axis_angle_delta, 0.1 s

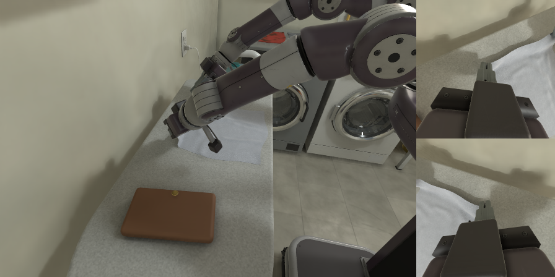R 715 -228 931, 58 37 -73, 51 -86 -2, 2. L 712 11 930, 53 -43 -73, -61 -80 3, 2. Camera 522 494 1314, 15 -77 -62, -98 -21 3

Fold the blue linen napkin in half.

right position: 0.0 -0.1 0.0; rotation: 0.02 -0.78 -0.63 0.1; gripper: 0.1
left position: -0.2 0.0 0.1; rotation: 0.42 -0.83 -0.36 0.2; gripper: 0.1
